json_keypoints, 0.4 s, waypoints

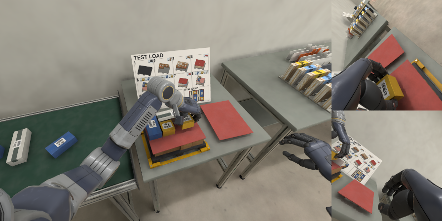R 431 -361 172, 64 30 -71, 64 30 71, 23, tips 15 28 125, 21 65 126, 4 65 125, -12 66 121, -28 67 110. L 540 -30 133, 11 5 -99, -40 92 0, 49, tips 15 -13 124, 21 -77 125, 5 -77 125, -12 -77 122, -27 -73 109. Base. Camera 113 9 644, 68 9 -73, 12 -99 0
{"right": {"points": [354.2, -397.3, 256.7, 417.1, -367.2, 156.8, 444.4, -354.4, 186.9], "thumb": [14.9, 27.7, 124.9], "index": [21.2, 65.4, 125.7], "middle": [3.9, 65.3, 125.2], "ring": [-12.4, 66.2, 121.2], "little": [-27.8, 67.3, 109.6]}, "left": {"points": [526.9, -35.3, 251.7, 526.2, 2.1, 132.6, 554.2, -61.4, 132.7], "thumb": [15.2, -12.9, 124.3], "index": [20.9, -77.2, 125.3], "middle": [4.6, -77.4, 125.3], "ring": [-12.2, -77.4, 121.7], "little": [-27.1, -73.5, 109.2]}, "base": [0.0, 0.0, 0.000]}

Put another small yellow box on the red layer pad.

{"right": {"points": [354.2, -397.4, 256.8, 417.1, -367.4, 156.8, 444.3, -354.6, 186.8], "thumb": [14.9, 27.8, 124.8], "index": [21.2, 65.5, 125.7], "middle": [3.9, 64.6, 125.2], "ring": [-12.5, 66.2, 121.2], "little": [-27.7, 66.6, 109.6]}, "left": {"points": [527.7, -35.1, 246.1, 530.1, -4.6, 126.9, 552.1, -54.3, 127.0], "thumb": [15.2, -22.1, 123.4], "index": [20.6, -71.4, 124.4], "middle": [4.7, -74.5, 124.8], "ring": [-12.1, -76.2, 121.6], "little": [-27.2, -73.3, 109.2]}}
